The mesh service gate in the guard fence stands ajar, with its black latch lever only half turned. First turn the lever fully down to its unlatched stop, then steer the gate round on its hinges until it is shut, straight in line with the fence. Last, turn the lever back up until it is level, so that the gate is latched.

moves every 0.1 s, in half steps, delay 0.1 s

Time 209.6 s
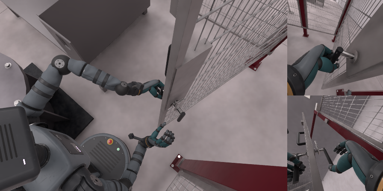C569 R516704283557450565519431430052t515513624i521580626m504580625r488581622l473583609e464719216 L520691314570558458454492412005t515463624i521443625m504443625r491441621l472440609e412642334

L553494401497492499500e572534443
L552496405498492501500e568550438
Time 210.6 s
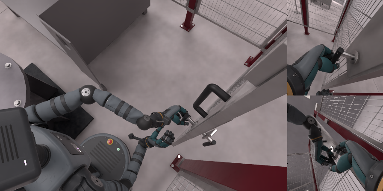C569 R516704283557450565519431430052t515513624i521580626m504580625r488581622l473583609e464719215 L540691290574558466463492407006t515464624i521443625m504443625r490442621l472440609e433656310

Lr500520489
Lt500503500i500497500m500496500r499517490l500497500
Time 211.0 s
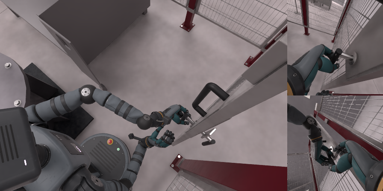C569 R516704283557450565519431430052t515513624i521580626m504580625r488581622l473583609e464719215 L540690291574557466463493407018t515470624i521437625m504437625r485442621l472435609e433656310

Lt500517500i500483500m500484501r502498495l500485500
Lt500514500i500485500m500486501r502494496l500486500
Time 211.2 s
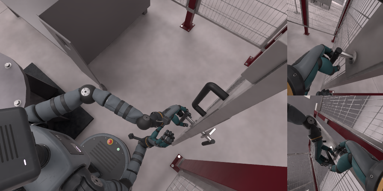C569 R516704283557450565519431430052t515513624i521580626m504580625r488581622l473583609e464719215 L539690289574557465463492408034t515478624i521429625m504429625r485437619l472430609e433656310

Lr502495498l501489500
Lr501495499l501493500
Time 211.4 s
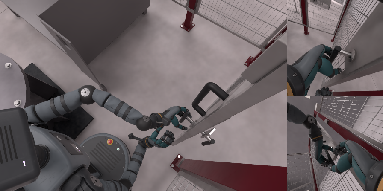C569 R516704283557450565519431430052t515513624i521580626m504580625r488581622l473583609e464719215 L539690288574558465462492408049t515485624i521421625m504421626r487431618l472420609e433656310

Lr501495500
R497498499 L497498499r501495501l500499500
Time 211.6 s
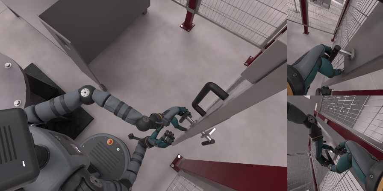C569 R516704283557450565519431430052t515513624i521580626m504580625r488581622l473583609e464719215 L539690288574558464463491408051t515486624i521420625m504420626r488427618l472417610e433656310

Lt500501500r500493502
R500500500 L494496500r500494503
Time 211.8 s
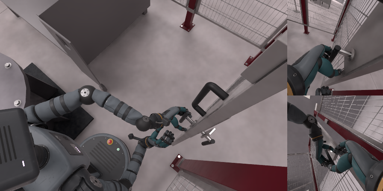C569 R516704283557450565519431430052t515513624i521580626m504580625r488581622l473583609e464719215 L539690288574558465463491408051t515486624i521420625m504420626r488424619l472417610e433656310

R505496507506506500500 L477488512r500495502
R510492513513514501500 L457478526
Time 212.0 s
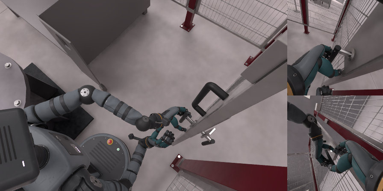C569 R517704283558449563518432429052t515513624i521580626m504580625r488581622l473583609e464719217 L537689289574558465463491408052t515487624i521420625m504420626r488420621l472417610e432655312

R514490518517520506500 L436472543r500499501
R517488521523524508500 L423472555
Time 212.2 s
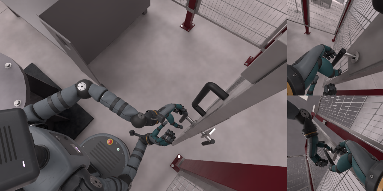C569 R519703285563446555514438423052t515513624i521580626m504580625r488581622l473583609e463720224 L530686294574558465463491408052t515487624i521420625m504420626r488419621l472417610e427653320

R517486521523524508500 L422476564
R516484519523522510500 L424480568
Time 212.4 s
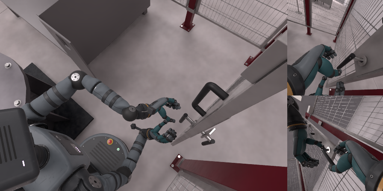C569 R521701287570443544508445417052t515513624i521580626m504580625r488581622l473583609e463719233 L522684301574557465463491408052t515487624i521420625m504420626r488419622l472417610e420651329

R516482517525522514500 L427484571
R513482516524520516500 L429488574
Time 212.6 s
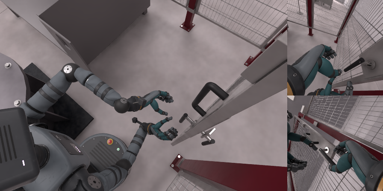C569 R523700289576443532503454411052t515513624i521580626m504580625r488581622l473583609e462717242 L514682309574557465463491408052t515487624i521420625m504420626r488419622l472417610e411650336

R512482513523518519500 L430490578
R511480511523518519500e505470554 L430492578
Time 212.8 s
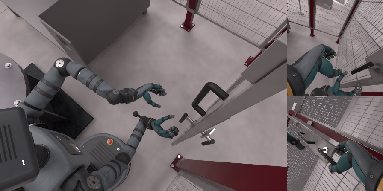C569 R525698290583447519499464407052t515513624i521580626m504580625r488581622l473583609e462715248 L504681320574557465463491408052t515487624i521420625m504420626r488419622l472417610e402649341

R511480511522516521500e511470547 L432494577
R512480508522516523500e509474539 L435496578
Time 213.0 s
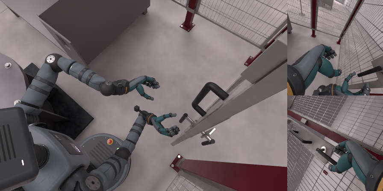C569 R527696291588453509495472404052t515513624i521580626m504580625r488581622l473583609e463711253 L497680329574557464463491408052t515487624i521420625m504420626r488419622l472417610e392648345

R510482504521514524500e509478533 L435496578500498500500
R510482504519512525500e508478529 L432496577
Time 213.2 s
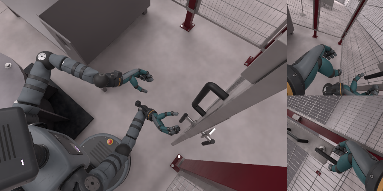C569 R528695292591459503493478403052t515513624i521580626m504580625r488581622l473583609e464709256 L491680336574557465463491407052t515487624i521420625m504420626r488419622l472417610e382648347

R510480503519512527500e509478529 L432496577
R511482500518512527500e512478525 L434496576
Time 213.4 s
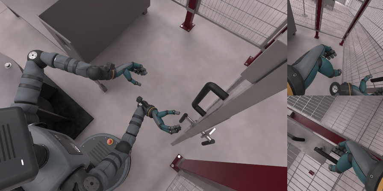C569 R530693292595469496490484402052t515513624i521580626m504580625r488581622l473583609e464707259 L484680345574557465464491407052t515487624i521420625m504420626r488419622l472417610e372648348

R510482498518510527500e513478523 L438496571
R510482498518510529500e513476523 L445496561
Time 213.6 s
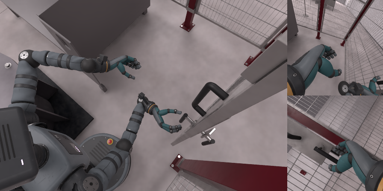C569 R531691292598483489487491401052t515513624i521580626m504580625r488581622l473583609e466705261 L475679355574557465463491407052t515487624i521420625m504420626r488419622l472417610e364647348

R512482497517508530500 L457498548
R512484497517508530500 L470498532
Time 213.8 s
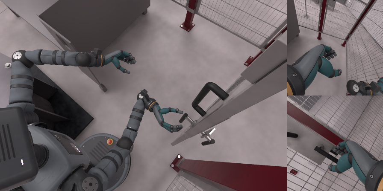C569 R532690292599492486485494401052t515513624i521580626m504580625r488581622l473583609e467703263 L471679359574557465463491407052t515487624i521420625m504420626r488419622l472417610e359647347

R511486495517508530500 L484498515
R511486495515506531500e494474528
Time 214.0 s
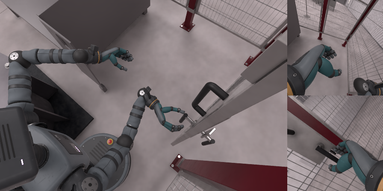C569 R534689292598505482482499402052t515513624i521580626m504580625r488581622l473583609e467700266 L469679361574557465463491407052t515487624i521420625m504420626r488419622l472417610e358647346

R513490495513506532500e493472531
R513496495513506532500e499468529
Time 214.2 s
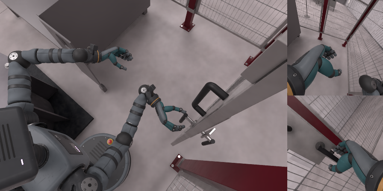C569 R535689291596518481480502402052t515513624i521580626m504580625r488581622l473583609e466697269 L469679361574557465464491407052t515487624i521420625m504420626r488419622l472417610e358647347

R513508495510508530500e502468525 L500500496
R512518493507508527500e503472523
